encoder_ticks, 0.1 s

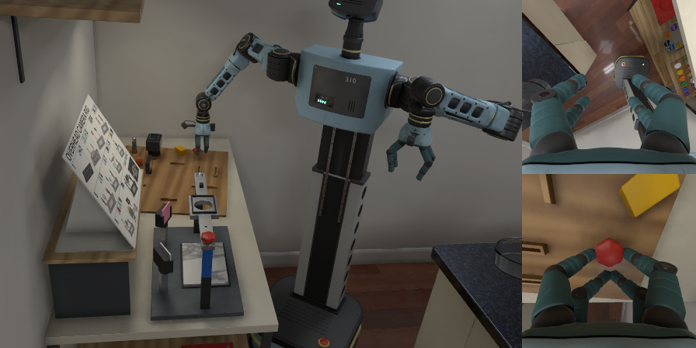R joints 86 135 -142 86 -79 36 -93, -32 -611 49, 0 0 -100, -80 -60 0, 33, tips 18 -24 131, 19 25 131, -19 8 131, -19 -4 131. L joints 82 79 -62 126 -79 107 -41, 360 300 400, 0 0 -100, 0 -100 0, 60, tips 19 38 131, 19 -38 131, -19 -37 131, -19 38 131. Torso joints 833. Base. Camera 1647 449 978, -81 -37 -46, -45 89 9
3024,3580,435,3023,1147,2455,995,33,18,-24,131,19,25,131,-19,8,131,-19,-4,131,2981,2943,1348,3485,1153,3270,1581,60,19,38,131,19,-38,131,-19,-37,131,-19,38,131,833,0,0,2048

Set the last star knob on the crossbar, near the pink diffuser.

3012,3578,445,3036,1142,2456,997,17,18,-17,129,19,15,128,-19,-2,126,-19,7,126,2981,2943,1348,3485,1153,3270,1581,60,19,39,131,19,-37,131,-19,-38,131,-19,38,131,833,0,0,2048
